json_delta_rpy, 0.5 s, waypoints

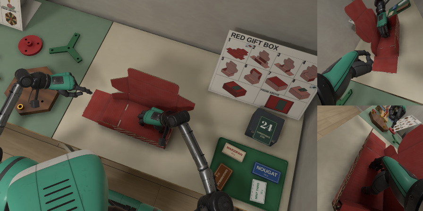R 487 -71 17, 0 1 -100, 11 99 1, 69, tips 15 4 124, 21 86 125, 4 90 125, -12 91 122, -28 91 108. L 484 264 104, 12 -17 -98, -54 82 -21, 0, tips 33 -80 94, 29 -111 121, 5 -40 64, -10 -37 60, -22 -37 56. Base. Camera 91 -219 1226, 38 12 -92, 34 -94 2

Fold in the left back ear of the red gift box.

{"right": {"position": {"x": -0.4, "y": -0.2, "z": -13.4}, "rotation": {"roll": 1.0, "pitch": 0.4, "yaw": 0.1}, "grip": 0.70, "thumb": {"thumb_x": 0.0, "thumb_y": 3.0, "thumb_z": 0.6}, "index": {"index_x": 0.0, "index_y": 2.8, "index_z": -0.1}, "middle": {"middle_x": 0.0, "middle_y": -2.0, "middle_z": 0.2}, "ring": {"ring_x": 0.0, "ring_y": 0.2, "ring_z": 0.0}, "little": {"little_x": -0.6, "little_y": 1.0, "little_z": -0.5}}, "left": {"position": {"x": 13.3, "y": -86.9, "z": 18.5}, "rotation": {"roll": -0.2, "pitch": 0.6, "yaw": 10.5}, "thumb": {"thumb_x": 0.0, "thumb_y": 1.5, "thumb_z": 0.5}, "index": {"index_x": 0.1, "index_y": 0.7, "index_z": 0.3}, "middle": {"middle_x": 0.0, "middle_y": 0.0, "middle_z": -0.2}, "ring": {"ring_x": -0.1, "ring_y": -0.1, "ring_z": -1.4}, "little": {"little_x": 0.3, "little_y": -0.1, "little_z": -1.5}}, "base": {"forward": 0.1, "left": -0.3, "turn_left": 0.0}}
